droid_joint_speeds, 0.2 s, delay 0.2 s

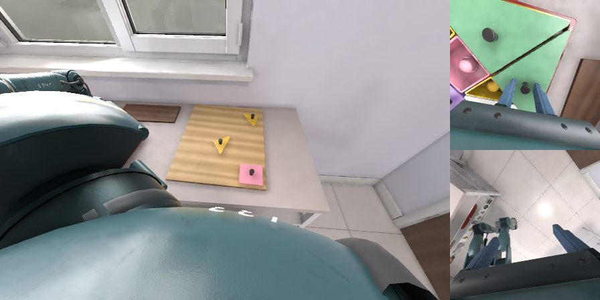R joints 50 91 -20 125 -71 114 -142, 287 -385 310, 0 0 -100, 0 -100 0, 110. L joints 84 108 -109 65 -77 68 -108, 150 746 64, 0 1 -100, 88 47 0, 36. Torso joints 342. Base. Head 40 50. Camera 88 49 525, 49 41 -77, 64 -77 0

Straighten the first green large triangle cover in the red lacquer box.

[0.00, 0.00, 0.00, 0.00, 0.00, 0.00, 0.00, 0.00, 0.00, 0.00, 0.00, 0.00, 0.00, 0.00, 0.00, 1.00, 0.000, 0.000, 0.000, 0.00, 0.00, 0.00]
